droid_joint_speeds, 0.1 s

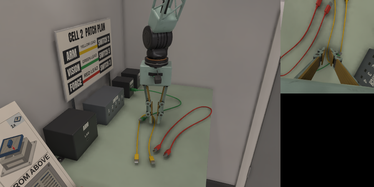R joints 48 47 103 1 30 -149, 555 -573 33, 0 1 -100, 98 19 0, 18. Torso joints 140. Base. Camera 367 200 525, 28 -86 -43, -95 -31 0

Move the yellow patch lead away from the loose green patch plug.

[-0.01, 0.03, -0.02, 0.00, -0.02, 0.01, 0.90, 0.000, 0.000, 0.000, 0.00]
